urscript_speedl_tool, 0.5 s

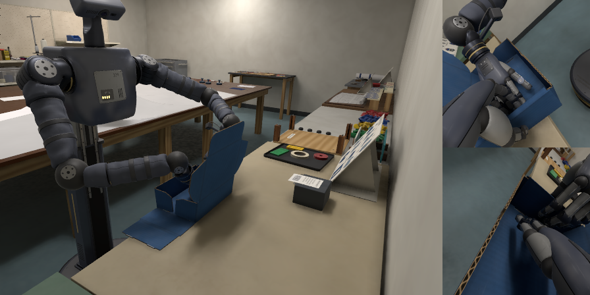R -85 558 948, -1 100 -1, 57 1 82, 31, tips 56 104 75, 27 144 97, 4 156 99, -18 145 97, -39 120 88. L -21 490 1044, 0 100 -1, 58 1 82, 35, tips 15 -24 125, 21 -69 125, 5 -79 126, -12 -71 122, -27 -72 110. Base. Camera 1347, 1 34 94, 100 -3 0

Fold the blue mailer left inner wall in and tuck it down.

speedl(in_tool([0.000, 0.000, 0.000, 0.00, 0.00, 0.00]), a=5) # right
rq_move(181) # right
set_thumb([0.000, 0.000, 0.000]) # right
set_index([0.000, 0.000, 0.000]) # right
set_middle([0.000, -0.006, 0.005]) # right
set_ring([0.000, 0.000, 0.000]) # right
set_little([0.000, 0.000, 0.000]) # right
speedl(in_tool([-0.006, 0.026, -0.088, -0.01, 0.00, -0.05]), a=5) # left
rq_move(172) # left
set_thumb([0.000, 0.000, 0.000]) # left
set_index([0.000, 0.000, 0.000]) # left
set_middle([-0.002, 0.030, -0.003]) # left
set_ring([0.000, 0.000, 0.000]) # left
set_little([0.000, 0.000, 0.000]) # left
set_base([0.000, 0.000, 0.000])
